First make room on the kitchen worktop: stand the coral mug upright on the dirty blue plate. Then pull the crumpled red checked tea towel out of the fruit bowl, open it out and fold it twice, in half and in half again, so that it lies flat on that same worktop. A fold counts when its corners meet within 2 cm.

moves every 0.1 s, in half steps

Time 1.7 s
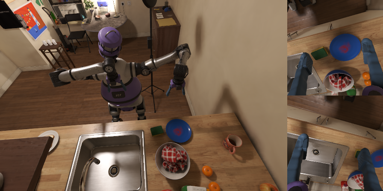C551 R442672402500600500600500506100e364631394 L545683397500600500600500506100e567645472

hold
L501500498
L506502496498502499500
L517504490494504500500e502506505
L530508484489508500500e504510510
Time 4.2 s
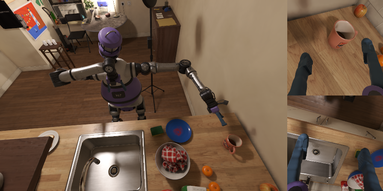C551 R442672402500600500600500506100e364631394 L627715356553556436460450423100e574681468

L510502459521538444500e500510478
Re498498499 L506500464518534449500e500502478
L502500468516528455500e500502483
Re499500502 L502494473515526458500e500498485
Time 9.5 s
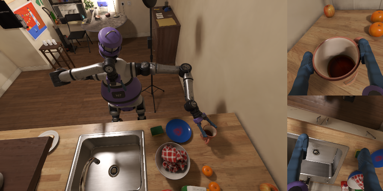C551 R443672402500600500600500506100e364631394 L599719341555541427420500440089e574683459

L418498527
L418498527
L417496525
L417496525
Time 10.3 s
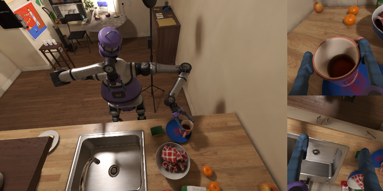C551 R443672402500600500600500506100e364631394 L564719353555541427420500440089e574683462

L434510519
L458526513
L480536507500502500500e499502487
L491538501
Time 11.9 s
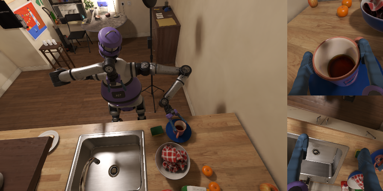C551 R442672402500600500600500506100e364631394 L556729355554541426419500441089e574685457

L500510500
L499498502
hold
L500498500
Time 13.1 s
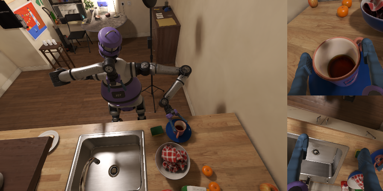C551 R442672402500600500600500506100e364631394 L556729355554541426419500441100e573685457

hold
hold
hold
L500502500
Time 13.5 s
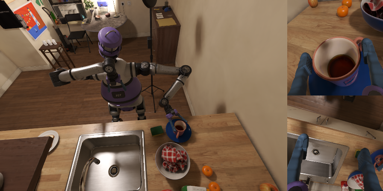C551 R442672402500600500600500506100e364631394 L556729355554541426419500441100e573685457

hold
hold
hold
L489488517
L476476533
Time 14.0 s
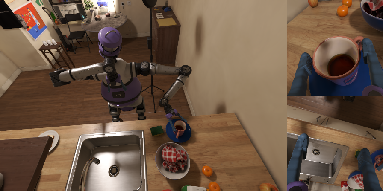C551 R442672402500600500600500506100e364631394 L555728357554541426419500441100e574685457

L468468547501500503500
L463470554505500504500
L462490556514502508500
L465512555523504513500
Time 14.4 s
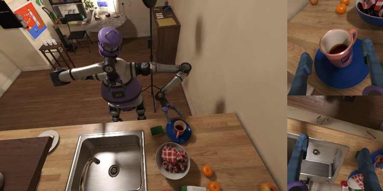C551 R442672402500600500600500506100e364631394 L547723368552546428419500442100e574683463

L471528551527504518500
L475536546530506521500
L477538542530506521500
L478538543530506521500
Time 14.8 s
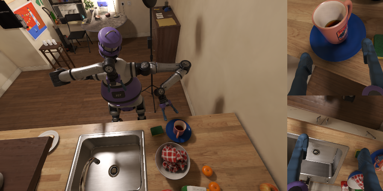C551 R442672402500600500600500506100e364631394 L541730379541567439416501445100e574681468

L481540537530506521500
L483546532529504518500
L490554520527502518500
L498558506526502517500
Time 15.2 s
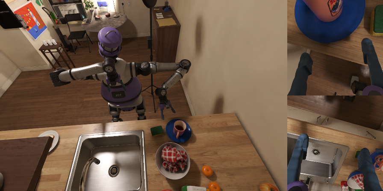C551 R442672402500600500600500506100e364631394 L537740385528584454415500448100e574681470

L505554493523500513500
L509544482515500510500
L516524470509500506500
L523508464
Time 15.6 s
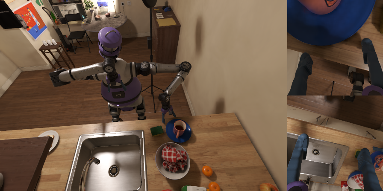C551 R442672402500600500600500506100e364631394 L539749382521591465414500448100e574683464

L525500460
L523500460
L525500458500500500500
L526500457
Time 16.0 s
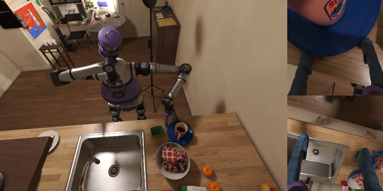C551 R442672402500600500600500506100e364631394 L545749373521591465414500448100e574684459

L525500458
L525500458
L525500458e497498475
L525500458e495498474
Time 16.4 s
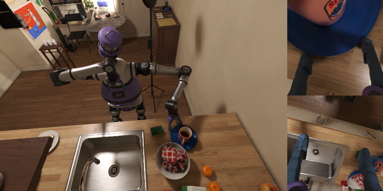C551 R442672402500600500600500506100e364631394 L550750364521592466414500448100e573684454

L525500458e495500474
L523502460
L523502460
L525502458
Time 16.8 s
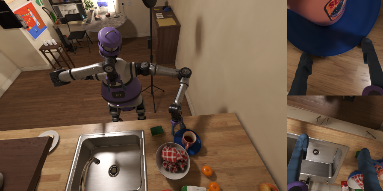C551 R442672402500600500600500506100e364631394 L555749355521592466414500448100e572685448

L525502458
L525502458
L525502460
L525502458
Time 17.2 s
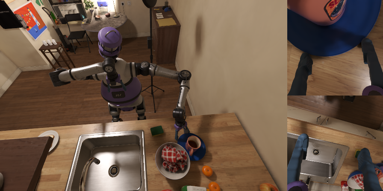C551 R442672402500600500600500506100e364631394 L561749346521592466414500448100e570686441

L524502462
L520502467
L513502479
hold
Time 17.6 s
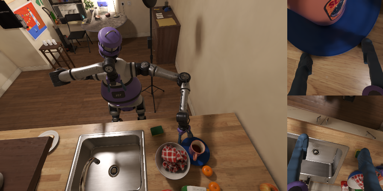C551 R442672402500600500600500506100e364631394 L565750339521592465414500448100e568687436

hold
L490484513500494500490
L477466530500486500490
L466452542500478504488
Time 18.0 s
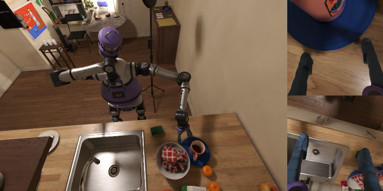C551 R443672402500600500600500506100e364631394 L562746342523591466417500444092e569686438

L455450547503470510500
L448464537508464518500
L446480528512460524500
L445488519512460529500e493492480
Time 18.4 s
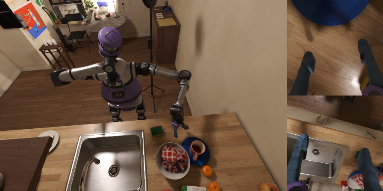C551 R442672402500600500600500506100e364631394 L552738351519595476435494425088e569684439

L444492516511460530500
L445496514511458530500
L445496514511458530500
L447496513511460530500
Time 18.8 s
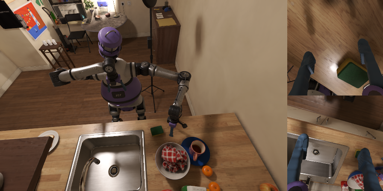C551 R442672402500600500600500506100e364631394 L540737354502599487464489407088e568683436

L445494513511460530500
L445494514511460530500
L445494514510460530500
L445498513510460528500
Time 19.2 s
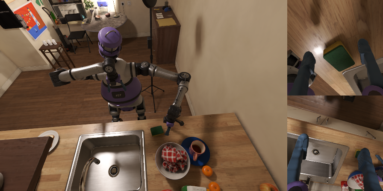C551 R442672402500600500600500506100e364631394 L528736357483598493496492400088e567685435

L446504511510462528500
L449522508507470525500e501504503
L458538503506478517500
L468546500503488510500
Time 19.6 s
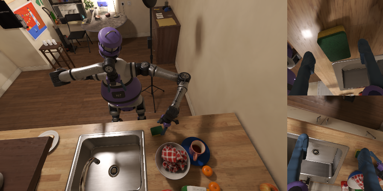C551 R442672402500600500600500506100e364631394 L517740358468594493520500402088e567686435

L475548497
L484546498
L486540497
L492524499
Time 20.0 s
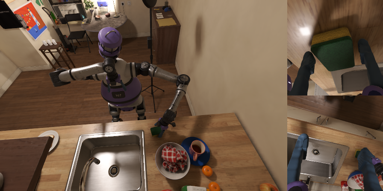C551 R442672402500600500600500506100e364631395 L512750358466594493522500402088e566690433

L498508499
hold
hold
hold
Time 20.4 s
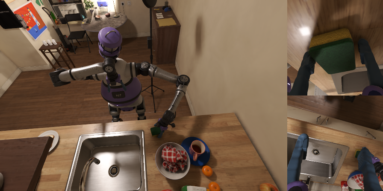C551 R442672402500600500600500506100e364631395 L512751358466594493522500402088e566690433

hold
hold
L501498498
hold
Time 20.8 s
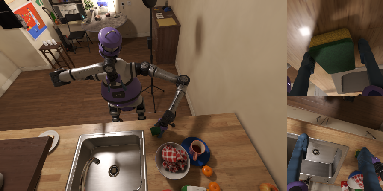C551 R442672402500600500600500506100e364631394 L512751358466594493522500402088e566690433

L500500500
hold
L500500500500500500460
L500500500500500500460
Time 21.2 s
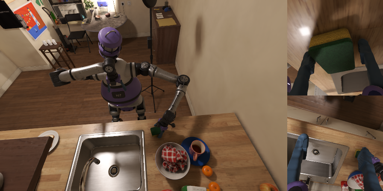C551 R442672402500600500600500506100e364631394 L512751358466594493522500402088e566690433

L500500500500500500460
L500500500500500500460
L500500500500500500469
hold
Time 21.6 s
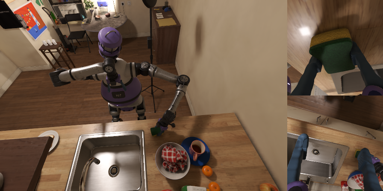C551 R442672402500600500600500506100e364631394 L512750358466594492522500402049e566690433

hold
hold
hold
hold
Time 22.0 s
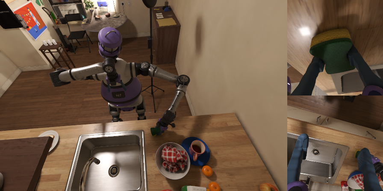C551 R442672402500600500600500506100e364631394 L512750358466594492522500402037e566690433

hold
L500500500500500500497
hold
hold
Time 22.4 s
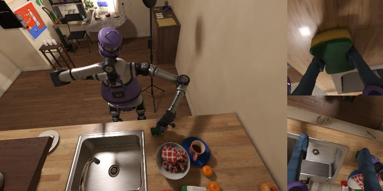C551 R442672402500600500600500506100e364631394 L512751358466594493522500402036e566690433

L500476500
L498454495500494500500
L489456478500478500500
L480472459500462500500
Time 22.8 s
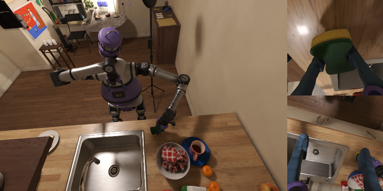C551 R442672402500600500600500506100e364631394 L511743356467594490529500404036e566688432

L475486449500452500500
L473496448500450500500
L476498447500448500500e477494461
L476498447500448500500
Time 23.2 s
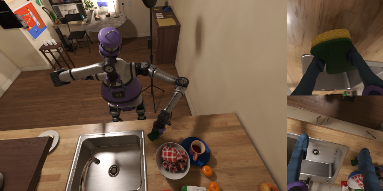C551 R442672402500600500600500506100e364631394 L506742344473594479562500422036e561688425

L476498447500448500500
L476500447500448500500
L475500449498448499500
L474500451498448499500
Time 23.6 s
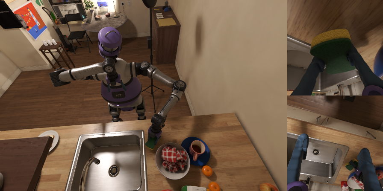C551 R442672402500600500600500506100e364631394 L500742333483594471588500452036e555688415

L477498450498448499500
L477498450500450500500
L478502448500450500500e451494456
L478508448498452499500e445492454
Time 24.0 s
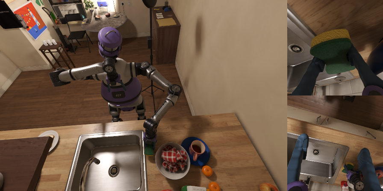C551 R442672402500600500600500506100e364630394 L495742321496594467599500489036e544688405

L484518455498466499500e453504466
L493530465500482500500
L500534474499492502500
L501532481
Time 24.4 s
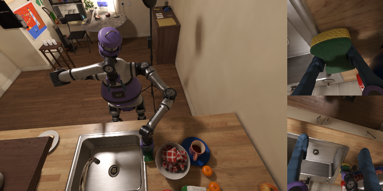C551 R442672402500600500600500506100e364631394 L493747313502594467600500506036e535690399

L500518489498500499500
L500506496
hold
hold
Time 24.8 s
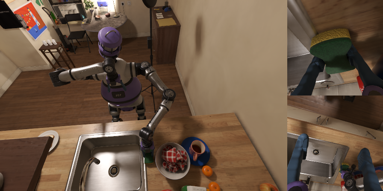C551 R442672402500600500600500506100e364631394 L493750312502594466600500506036e534691398

L499500502500500500540
L500500500500500500540
L500500500500500500540
L500500500500500500526
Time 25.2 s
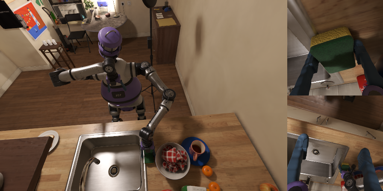C551 R442672402500600500600500506100e364631394 L493750312502594466600500506078e534691398

hold
hold
hold
hold
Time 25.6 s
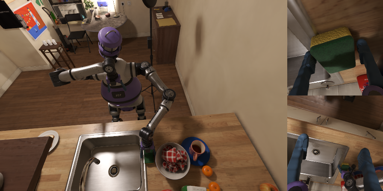C551 R442672402500600500600500506100e364631394 L493750312502594466600500506084e534691398

L499478508
L500452517
L502430522500498500500
L506416524498496499500e523462512
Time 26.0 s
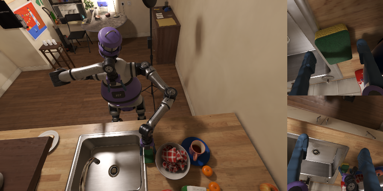C551 R442672402500600500600500506100e364631394 L493740315502594466600500507084e537687400

L515406521496492500500e526456515
L524402514496488500500e523456513
L536406506496486500500e518458514
L545414496496486499500e513464512
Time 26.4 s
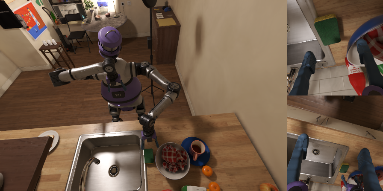C551 R442672402500600500600500506100e364630394 L499720318505592462599501515084e542678403

L559432483496488499500e508472507
L570454470498490499500e500480500
L577476460500492500500e496488499
L576492455502494501500
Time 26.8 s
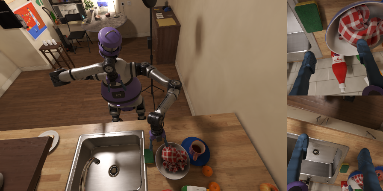C551 R442672402500600500600500506100e364631394 L513709312508592462597501523084e543673404

L574498454502494501500
L571502457503496499500
L560500464501496498500
L544498472
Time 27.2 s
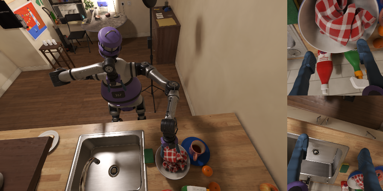C551 R442672402500600500600500506100e364630394 L529708303509593464597500526084e538673400

L523500486498498499500
hold
L501500498
hold
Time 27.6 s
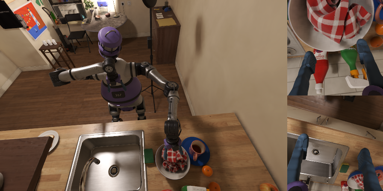C551 R442672402500600500600500506100e364630394 L532708301510593464596501527084e537673399

hold
L500500500500500500460
L500500500500500500460
L500500500500500500460
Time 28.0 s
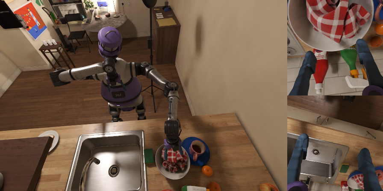C551 R442672402500600500600500506100e364630394 L532708301510593464596500527074e537673399

L497500501500500500466
hold
hold
L503502499
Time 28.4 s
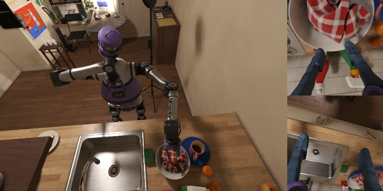C551 R442672402500600500600500506100e364630394 L531708301510593464596500527040e537673399

L502514494
L503526488
L503532486
L503534486
